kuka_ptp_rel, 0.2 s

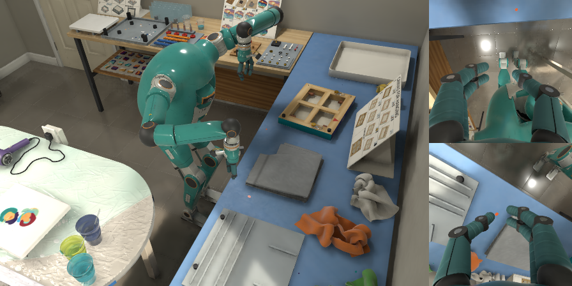R joints 88 86 -55 95 -83 96 84, 507 -377 944, -1 1 -100, -62 79 1, 20, tips 0 -19 146, 12 18 147, -12 17 147. L joints 123 71 -57 136 -56 97 7, 294 137 1052, 0 1 -100, -1 -100 -1, 40, tips 0 29 146, 12 -28 147, -12 -28 147. Torso joints 412. Base. Camera 1037 -1251 2027, -42 61 -67, 85 52 -7

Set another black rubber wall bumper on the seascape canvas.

R: PTP_REL {A1 -0.18, A2 0.04, A3 -0.05, A4 -0.55, A5 -0.07, A6 -0.09, A7 -0.14}
R: GRIP(19.8)
L: PTP_REL {A1 -0.08, A2 -0.04, A3 -0.07, A4 -0.14, A5 -0.11, A6 0.03, A7 -0.13}
L: GRIP(40.4)
